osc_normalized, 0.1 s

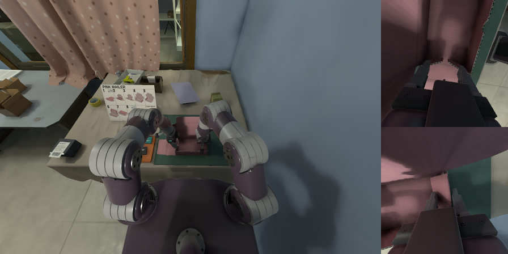R 462 -105 804, 27 -20 -94, 1 -98 21, 37. L 452 102 824, 2 -21 -98, -100 2 -3, 70. Base. Head 0 54. Camera 13 1 1620, 58 0 -81, 0 -100 0

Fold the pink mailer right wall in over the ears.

[0.017, -0.017, -0.019, -0.015, -0.096, 0.021, 0.29, 0.000, 0.000, 0.000, 0.000, 0.000, 0.000, -0.50, 0.000, 0.000, 0.000, 0.000, 0.000]
